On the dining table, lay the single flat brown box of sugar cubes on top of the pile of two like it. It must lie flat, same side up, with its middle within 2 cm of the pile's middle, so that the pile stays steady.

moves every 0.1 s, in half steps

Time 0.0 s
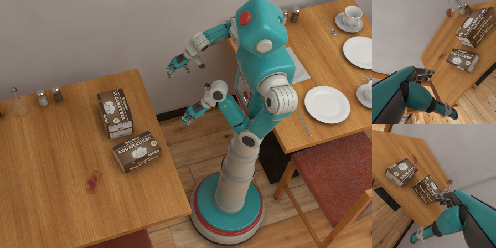C557 R512879552500600500405500467064t510492581i514569582m503570583r492570580l481569568e569853591 L525874498500600500595500533063t510508581i514431582m503430583r492430580l481431568e578870479

R503498498 L503500498
Rt505502501i500502499m500501500
Rt524517500i501506497m500506499r500503499
Rt538538491i502516491m500515497r499509497l498503498 L503498500
R503500500t533554478i503520486m500522492r498519490l496506496
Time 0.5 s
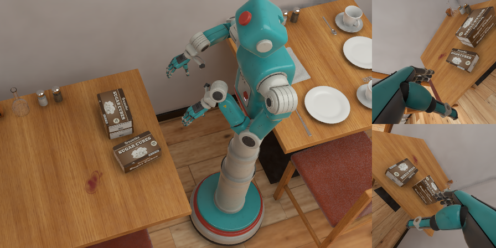C557 R512879552500600500406500467059t533507582i515576579m503577582r492574579l481569567e569853591 L525874498500600500595500533063t510508581i514431582m503430583r492430580l481431568e578870479

Rt508559469i503518485m500523487r497520487l494511491
Rt492542474m500513491r498514489l494510490
Rt486522487i501505495m500509492r499506495l497504496
Ri500499501m500503497l498502498
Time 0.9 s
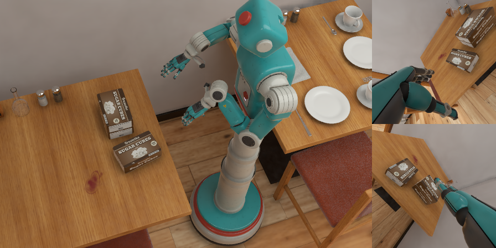C557 R512879552500600500406500467022t542565550i518594564m502599570r489593567l475579559e569853591 L525874498500600500595500533063t510508581i514431582m503430583r492430580l481431568e577870479

Rt497502500i499487509m500494504r500497503l499500499
Rt501499502i498471510m501476511r501484508l500494504
Rt503497502i498466503m501463506r502469508l503481507
Rt501498502i499473496m501465499r502467502l504472503
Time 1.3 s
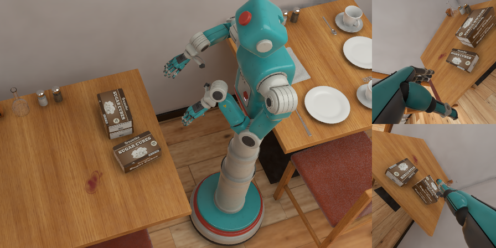C557 R512879552500600500406500467000t541565551i516567574m503577579r490577575l475571564e569853591 L525874498500600500595500533063t510508581i514431582m503430583r492430580l481431568e577870479

Rt501498501m500479495r501476496l504475498
Rt501499500
Rt501499500m500498498r500495497
Rm500499499l500498498
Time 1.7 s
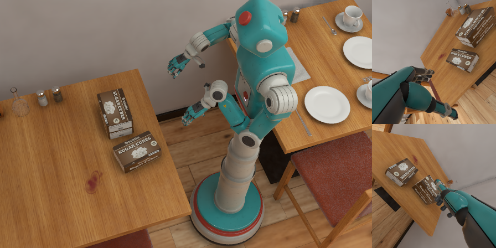C557 R512879552500600500406500467000t542564552i515553569m503556574r491553571l479547562e569853591 L525874498500600500595500533063t510508581i514431582m503430583r492430580l481431568e577870479

R498496494497500502500 L503500488
R489494486492500503500 L505500474
R475490474486500508500 L507498447
R460484460478498511500 L508498418
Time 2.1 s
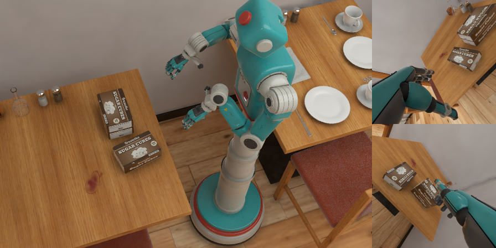C557 R510878550499600496406497467000t542563552i515553569m503555573r491552570l479545560e567854590 L525874494500600500595500533063t510508581i514431582m503430583r492430580l481431568e579871476

R451482452473498513500 L511498399e525496431
R447480450471498515500 L512500393e529488420
R447480450471498515500 L515500391e535482421
R447480450471498515500 L519498393e542480430
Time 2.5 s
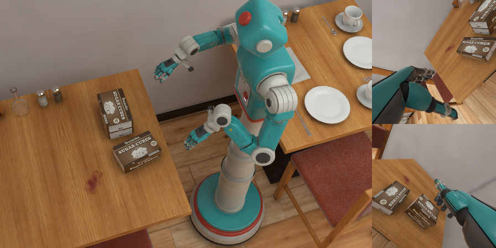C557 R497874538488596474407480468000t542563552i515553569m503555573r491552570l479545560e559859585 L527874470500600500595500533063t510508581i514431582m503430583r492430580l481431568e586869460

R447482450470500513500 L526498395
R450482450470500513500 L532498397
R460484460475498514500 L541498398
R471488472483498511500 L546498399
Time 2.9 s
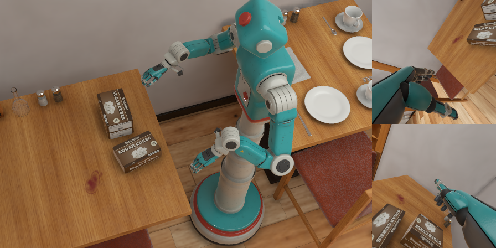C557 R486870528480587455410465473000t542563552i515553569m503555573r491552570l479545560e552862577 L533874448500600500595500533063t510508581i514431582m503430583r492430580l481431568e598863449

R486494485491500504500 L547500404
R496498495 L545500408
L537498424
L527498447
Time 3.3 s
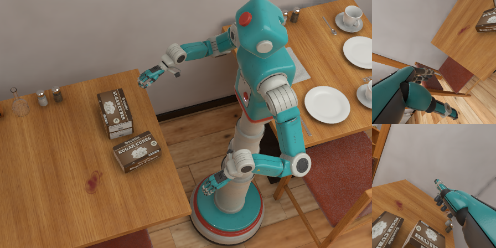C557 R484870525478585452411463474000t542563552i515553569m503555573r491552570l479545560e550863575 L542874430500600500595500533063t510508581i514431582m503430583r492430580l481431568e608857445

L517498472
L507498490
hold
hold
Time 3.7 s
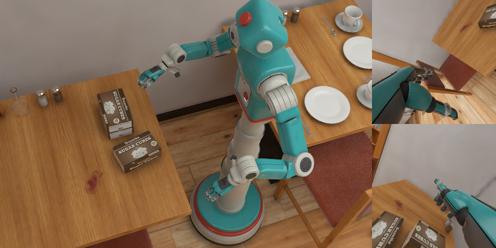C557 R484870525478585452411463474000t542563552i515553569m503555573r491552570l479545560e550863575 L544874425500600500594500533063t510508581i514431582m503430583r492430580l481431568e609856444

L502500503
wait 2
R504498502
hold
R502498503
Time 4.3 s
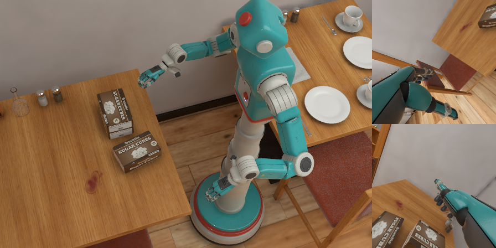C557 R484869525478585452411463474000t542563552i515553569m503555573r491552570l479545560e550863575 L544874425500600500594500533063t510508581i514431582m503430583r492430580l481431568e609856444

hold
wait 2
R503504500 L501504502
R503514500e498514501 L501514502e497514500
R501524502e497526502 L503524500e498526497
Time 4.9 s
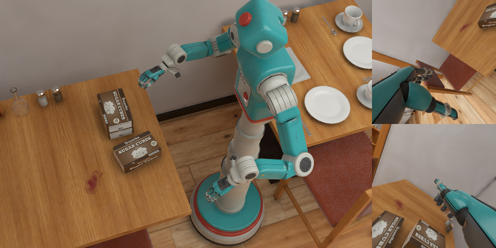C557 R484871526478585452411463475000t542563552i515553569m503555573r491552570l479545560e551864575 L544876425500600500594500533063t510508581i514431582m503430583r492430580l481431568e609857444

R501532502e495534504 L503530500e499534496
R501538502e497538502 L501538502e500536497
R502548503e500540503 L502548503e502540499
R502554503e501542502 L502554503e503542500
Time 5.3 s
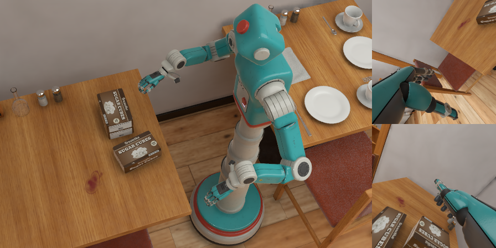C557 R484880526478585452411463475000t542563552i515553569m503555573r491552570l479545560e550872576 L544884425500600500595500533063t510508581i514431582m503430583r492430580l481431568e610865444

R503548500e500542500 L501548502e502540499
R503540500e497540500 L503540500e499540498
R501540502e497540500 L503538500e499540498
R501538502e496540501 L501538502e499538496
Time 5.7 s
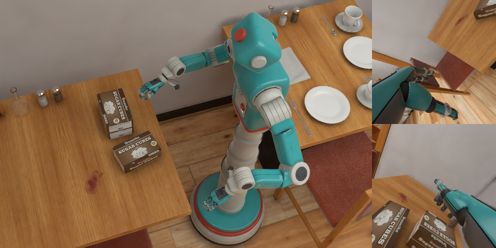C557 R484889526478585452411463474000t542563552i515553569m503555573r491552570l479545560e551881576 L544894425500600500594500533063t510508581i514431582m503430583r492430580l481431568e610874444

R503540500e496540501 L501540502e499538496
R503540500e496540501 L501540502e498540497
R501542502e497542500 L503540500e499542498
R501540502e497542500 L503540500e499540498
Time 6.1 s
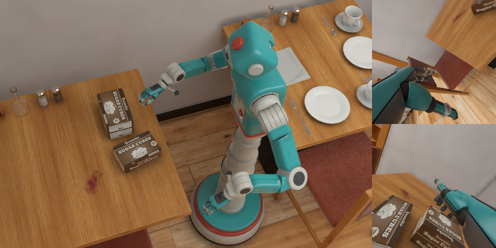C557 R484897526478585452411463474000t542563552i515553569m503555573r491552570l479545560e550889577 L544902425500600500594500533063t510508581i514431582m503430583r492430580l481431568e610882444

R501542502e498542501 L502542503e499540498
R502540503e497542502 L501540502e498540497
R502542503e497542502 L501542502e498542497
R503542500e497542500 L501542502e499542498
